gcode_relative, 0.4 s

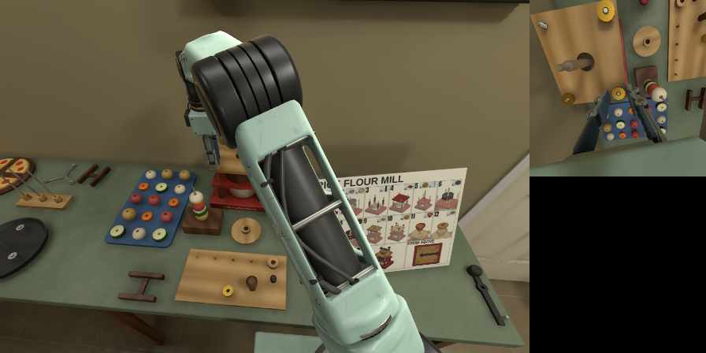R 539 333 213, 2 -1 -100, -100 -9 -1, 36. Base. Head 4 46. Camera 0 141 706, 69 5 -72, 7 -100 0

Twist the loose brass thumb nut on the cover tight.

G91 G1 X1.4 Y0.3 Z-0.1 A-0.5 B0.7 C47.7 S36.2
